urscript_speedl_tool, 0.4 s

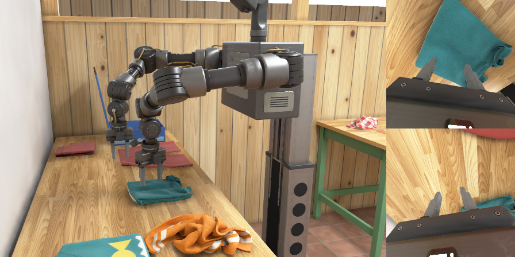R -316 487 1487, 0 100 0, 97 0 25, 45. L -159 520 1288, 0 100 2, 76 -2 65, 67. Base. Camera 590, 0 24 97, 100 0 0

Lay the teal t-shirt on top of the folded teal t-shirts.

speedl(in_tool([0.000, 0.000, 0.000, 0.00, 0.00, 0.00]), a=5) # right
rq_move(151) # right
speedl(in_tool([-0.020, -0.031, -0.026, -0.02, 0.02, -0.70]), a=5) # left
rq_move(106) # left
set_base([0.000, 0.000, 0.000])
